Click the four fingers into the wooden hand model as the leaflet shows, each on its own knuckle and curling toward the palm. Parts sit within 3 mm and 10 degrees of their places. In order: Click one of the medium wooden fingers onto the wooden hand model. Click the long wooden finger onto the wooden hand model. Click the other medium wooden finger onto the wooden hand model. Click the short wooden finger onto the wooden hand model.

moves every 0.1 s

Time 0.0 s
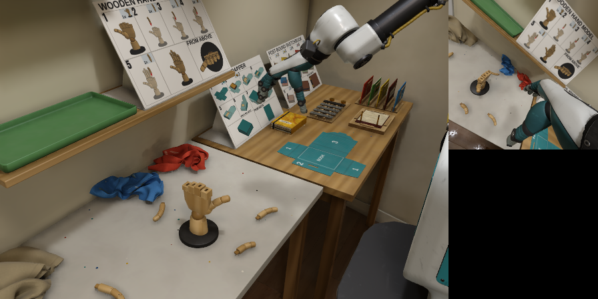C530 R536593468500600500416500554096t515488623i521606624m504606625r487607622l472604602e628507441

R499499499
hold
Ri501500500r500489501l500498501
Ri502500500m501500500r500458494l502476507
R500498498m502500500r502436467l506446496
Rm502500500r503448447l507438468
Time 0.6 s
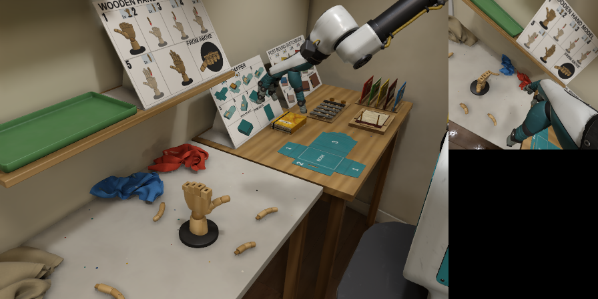C530 R536593468500600500416500554096t515488623i523605624m505606625r488564614l474578609e628507441

Ri501500500r502475456l504462454
Rr501496479l502488462
Rl500500484
Rr500501495l501500495
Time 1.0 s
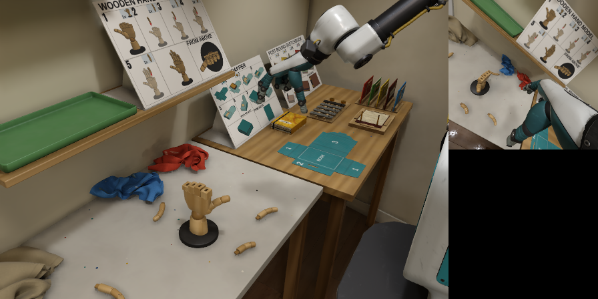C530 R536593468500600500416500554096t515488623i524605624m506606625r490539571l479539562e628507441

Rl500500498 B502504502
Rr500500498 B506515507
Rr500500499 B511529514
B516541520
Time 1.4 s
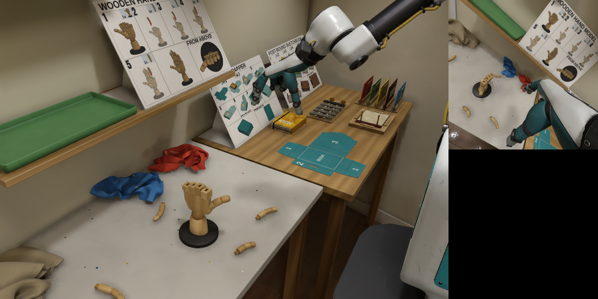C530 R533593466499600499415500553096t515488623i524605624m506606625r490540567l478539560e620506437

Rr500501499 B520550524
R493499497 B520552525
B519550524
B516542521
